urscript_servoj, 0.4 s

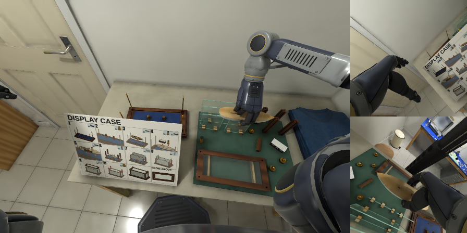R joints 59 94 -99 87 116 -104 -136, 381 -312 1040, 10 -2 -99, -96 26 -10, 42, tips 15 20 124, 24 77 126, 7 77 125, -10 43 56, -22 42 51. L joints 93 67 -45 102 98 -94 -27, 381 403 1194, 18 -10 -98, -85 49 -21, 96, tips 15 12 123, 21 -106 124, 4 -106 125, -13 -107 122, -28 -104 102. Torso joints 660. Base. Head -9 56. Camera 101 -14 1509, 55 -8 -83, -15 -99 0
servoj([1.0223, 1.6479, -1.7302, 1.5239, 2.0273, -1.8103, -2.3743]) # right
rq_move(144) # right
set_thumb([0.015, 0.020, 0.124]) # right
set_index([0.024, 0.077, 0.126]) # right
set_middle([0.007, 0.077, 0.125]) # right
set_ring([-0.010, 0.043, 0.056]) # right
set_little([-0.022, 0.042, 0.051]) # right
servoj([1.6269, 1.1676, -0.7770, 1.7784, 1.7169, -1.6443, -0.4656]) # left
rq_move(0) # left
set_thumb([0.015, 0.012, 0.123]) # left
set_index([0.021, -0.106, 0.124]) # left
set_middle([0.004, -0.106, 0.125]) # left
set_ring([-0.013, -0.107, 0.122]) # left
set_little([-0.028, -0.104, 0.102]) # left
set_torso([0.660])
set_base([0.000, 0.000, 0.0000])
set_head([-0.1486, 0.9859])

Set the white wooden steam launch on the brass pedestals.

servoj([1.0173, 1.6493, -1.7289, 1.5240, 2.0302, -1.8109, -2.3665]) # right
rq_move(184) # right
set_thumb([0.016, 0.037, 0.121]) # right
set_index([0.023, 0.068, 0.124]) # right
set_middle([0.006, 0.068, 0.123]) # right
set_little([-0.021, 0.041, 0.052]) # right
servoj([1.6264, 1.1666, -0.7778, 1.7710, 1.7163, -1.6447, -0.4721]) # left
set_base([0.016, 0.074, 0.0054])
